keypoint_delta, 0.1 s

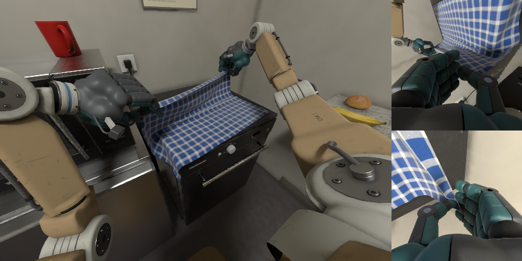R 192 224 851, -27 68 68, -35 -73 59, 0, tips 0 -12 180, 43 7 184, 14 7 184, -14 7 184, -43 7 184. L -152 204 373, 49 47 73, -54 83 -17, 0, tips 0 16 180, 43 -4 183, 14 -4 183, -14 -4 183, -43 -4 183. Head -31 39. Camera 389, 0 64 77, 100 0 0

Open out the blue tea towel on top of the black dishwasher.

R525494477510510491510512493t500522489i500490495m500489495r500490495l500491496 L500505497498510494503503497t500477489i500508496m500508496r500508496l500508496 E500500
